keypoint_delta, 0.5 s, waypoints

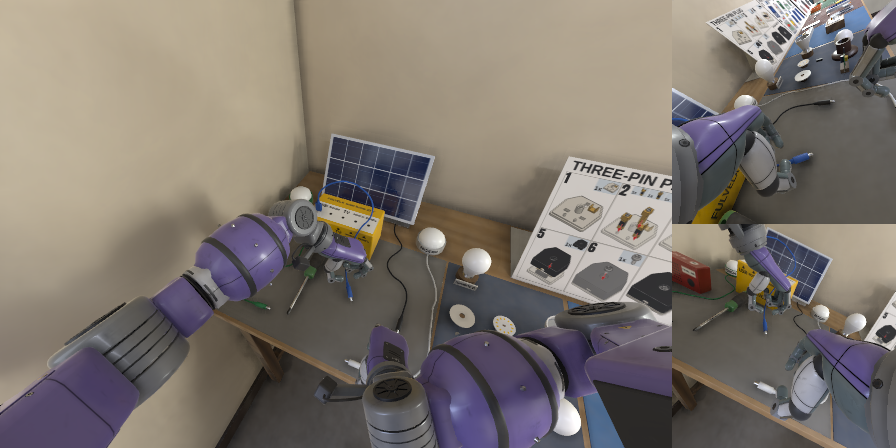R 56 531 159, -19 98 8, 39 0 92, 15, tips 17 26 107, 17 69 108, 6 43 74, -10 41 66. L 28 538 336, 1 100 -9, -98 0 -21, 11, tips 17 -29 107, 17 -65 108, 6 -43 74, -10 -40 66. Base. Camera 575, 0 72 69, 100 0 0

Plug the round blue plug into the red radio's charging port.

R500500500502501504498501495t500500500i500501500m500500500r500500500 L508534463483498556492498559t500501500i500501500m500499501r500500500 B500500500
